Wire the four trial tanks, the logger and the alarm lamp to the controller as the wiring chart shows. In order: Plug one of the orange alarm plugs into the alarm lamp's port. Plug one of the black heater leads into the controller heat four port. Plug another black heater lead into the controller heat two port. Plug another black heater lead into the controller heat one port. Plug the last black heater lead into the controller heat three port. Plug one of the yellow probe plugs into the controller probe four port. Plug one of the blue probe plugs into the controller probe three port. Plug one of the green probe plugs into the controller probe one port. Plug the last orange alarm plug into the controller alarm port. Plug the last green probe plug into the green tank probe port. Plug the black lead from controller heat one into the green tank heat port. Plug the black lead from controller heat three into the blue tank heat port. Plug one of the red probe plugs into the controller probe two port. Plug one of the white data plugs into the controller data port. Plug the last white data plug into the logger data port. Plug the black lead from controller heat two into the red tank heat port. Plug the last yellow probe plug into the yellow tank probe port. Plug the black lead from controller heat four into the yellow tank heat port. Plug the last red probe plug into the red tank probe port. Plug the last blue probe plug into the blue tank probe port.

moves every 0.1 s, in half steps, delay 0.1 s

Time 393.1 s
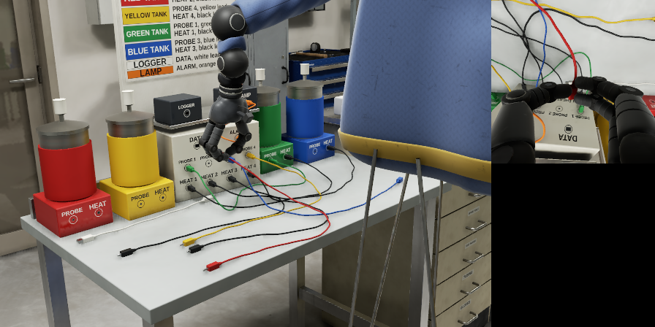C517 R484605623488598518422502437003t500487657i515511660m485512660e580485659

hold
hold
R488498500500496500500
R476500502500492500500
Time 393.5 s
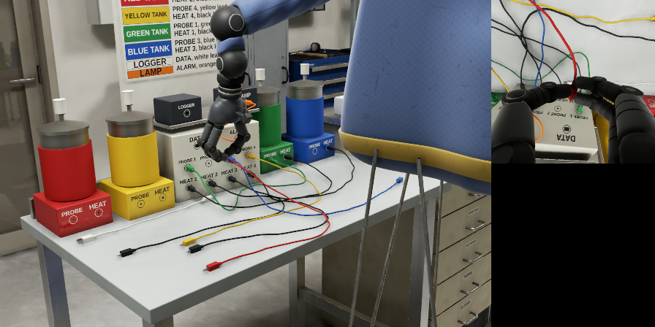C517 R483605622488598518422502437003t500487657i515511660m485512660e580485659

R464502507498488500500
R458504511496484500500
R458504517496480500500e490502496
R462504519496480500500
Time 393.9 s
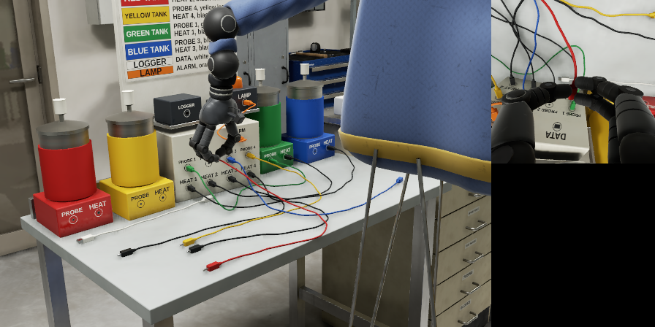C517 R476607624486598515428501431003t500487657i515511660m485512660e577486658

R466502519496480500500
R474504517496480500500
R482502520498484502500
R490502524500490502500
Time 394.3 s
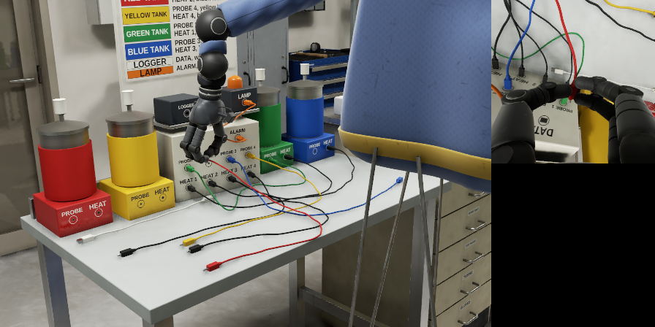C517 R469608629485598510439499421003t500487657i515511660m485512660e575486658

R501500526500494502500
R509500528500494500500
R515500526
R516500524500498500500
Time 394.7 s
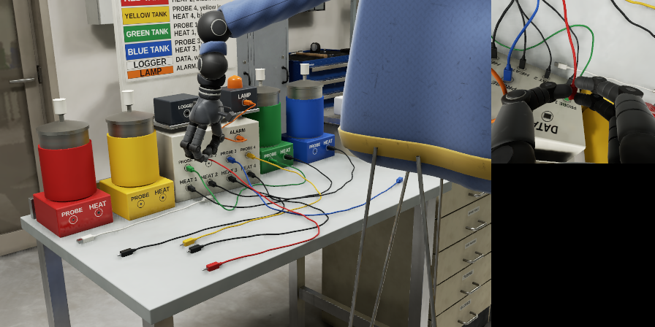C517 R468609635484598508444498417003t500487657i515511660m485512660e578487658

R522500522500504502500e522498506
R526500517502512500500
R530498515502516500500
R532500513500516500500
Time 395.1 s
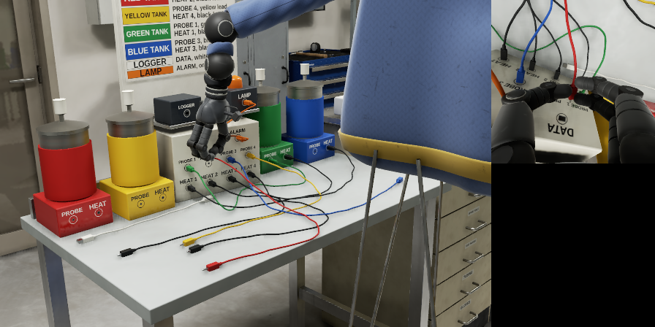C517 R473610640484598509442498419003t500487657i515512660m485512660e583486660

R528504513500516500500
R520504510500514500500
R512506506500514500500
R504508500500512500500
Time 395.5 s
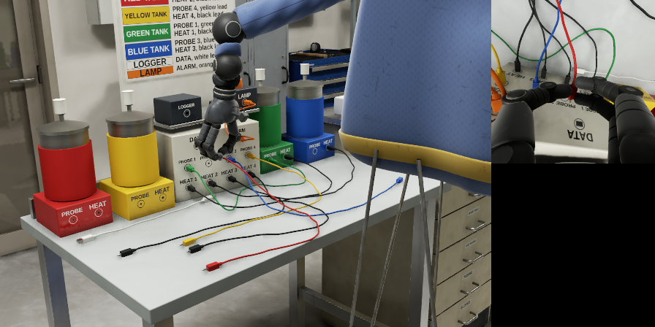C517 R479611643485598511433498426003t500487657i515512660m485512660e588487661

R498514498500510500500
R498520496500510500500
R498522496500510500500
R498520496500506500500
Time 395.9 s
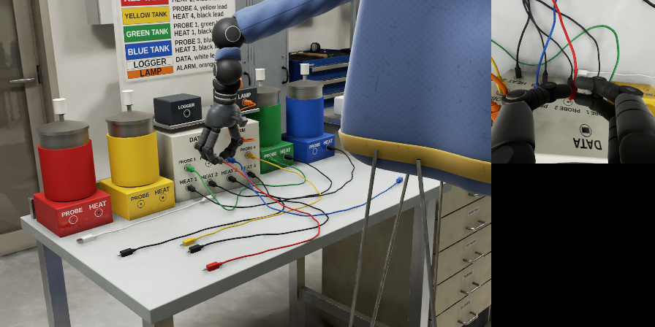C517 R479615644487598512427498432003t500487657i515512660m485512660e587490660

R498514498502504500500
R498508498502504500500
hold
hold
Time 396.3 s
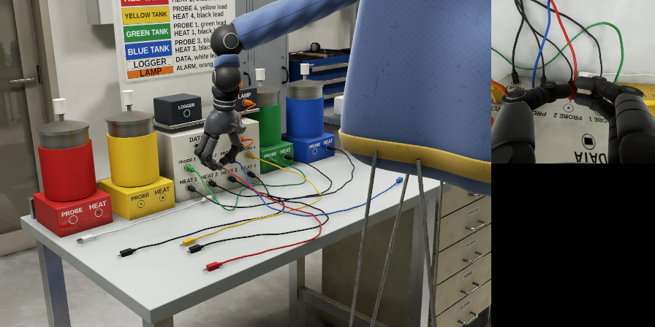C517 R478619644487598513424499435003t500487657i515512660m485512660e585492660

hold
R500498500
R498498502
R496498504
R494496504
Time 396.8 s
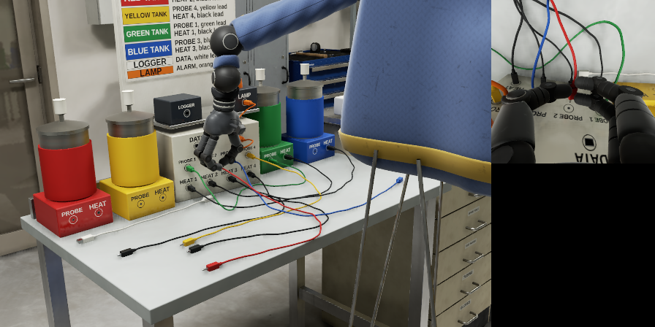C517 R478619644487598513424499435003t500487657i515512660m485512660e585492660

R494496506
R494496506
R494496506
R494496506
